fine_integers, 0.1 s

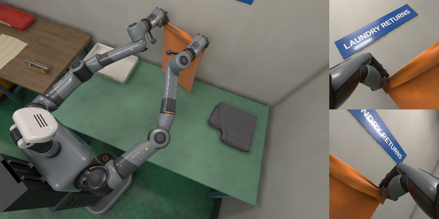R 878 -117 490, 76 1 -64, 64 0 76, 0, tips 15 36 124, 24 52 125, 6 52 126, -13 47 121. L 880 128 486, 76 0 -65, -65 -1 -76, 0, tips 17 -37 124, 24 -53 126, 6 -52 125, -13 -48 121. Base. Camera 178 -403 1162, 38 24 -90, 65 -75 8
87772,-11672,48998,17012,17091,7969,0,1497,3567,12351,2389,5198,12540,560,5213,12626,-1257,4724,12135,88045,12837,48561,-17190,16997,-7899,0,1708,-3658,12363,2399,-5313,12573,560,-5225,12476,-1265,-4802,12122,0,0,0

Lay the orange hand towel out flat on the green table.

87585,-11702,48469,17001,17082,7971,0,2064,6473,11060,2174,3124,11583,560,4048,11982,-1265,4762,12129,87669,12875,48132,-17181,16990,-7890,0,2029,-6639,11027,2188,-3190,11638,560,-4479,12014,-1276,-4878,12120,16,0,3
